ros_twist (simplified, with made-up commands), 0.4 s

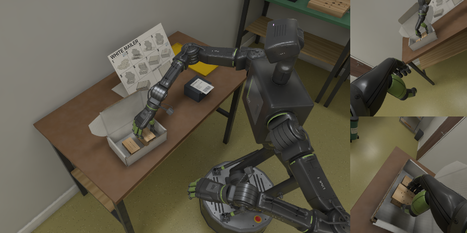R 573 -29 933, -1 0 -100, 80 59 -1, 44, tips 15 17 124, 21 77 125, 4 76 125, -12 76 121, -27 73 109. L 355 351 1040, 14 -10 -98, -81 57 -17, 46, tips 15 -16 124, 21 -77 125, 4 -77 125, -13 -78 121, -27 -79 109. Base. Camera 484 775 1984, -4 -65 -76, -100 7 0

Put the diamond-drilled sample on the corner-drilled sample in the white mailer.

right_twist: {linear: {x: 0.007, y: -0.010, z: -0.079}, angular: {x: 0.00, y: 0.00, z: 0.00}}
right_gripper: {position: 0.029}
right_thumb: {thumb_x: 0.002, thumb_y: -0.004, thumb_z: 0.002}
right_index: {index_x: 0.000, index_y: 0.004, index_z: 0.001}
right_middle: {middle_x: -0.001, middle_y: 0.003, middle_z: -0.001}
right_ring: {ring_x: 0.000, ring_y: 0.000, ring_z: 0.000}
right_little: {little_x: 0.000, little_y: 0.000, little_z: 0.000}
left_twist: {linear: {x: 0.000, y: -0.001, z: 0.000}, angular: {x: 0.00, y: 0.00, z: 0.00}}
left_gripper: {position: 0.046}
left_thumb: {thumb_x: 0.000, thumb_y: 0.000, thumb_z: 0.000}
left_index: {index_x: 0.000, index_y: 0.000, index_z: 0.000}
left_middle: {middle_x: 0.000, middle_y: 0.000, middle_z: 0.000}
left_ring: {ring_x: 0.000, ring_y: 0.000, ring_z: 0.000}
left_little: {little_x: 0.000, little_y: 0.000, little_z: 0.000}
cmd_vel: {linear: {x: 0.000, y: 0.000}, angular: {z: 0.000}}
